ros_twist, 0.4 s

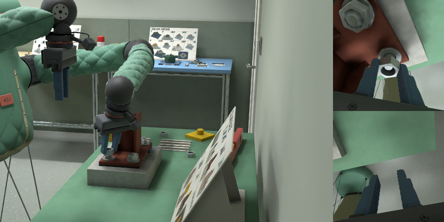R 659 -520 335, 0 0 -100, 14 -99 0, 28. L 673 -261 108, -26 17 -95, -56 -83 0, 29. Camera 1267 -1611 602, -28 93 -24, 96 29 2

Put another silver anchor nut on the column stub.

right_twist: {linear: {x: 0.000, y: 0.001, z: 0.001}, angular: {x: 0.00, y: 0.00, z: 0.00}}
right_gripper: {position: 0.028}
left_twist: {linear: {x: 0.000, y: 0.001, z: 0.001}, angular: {x: 0.00, y: 0.00, z: 0.00}}
left_gripper: {position: 0.000}
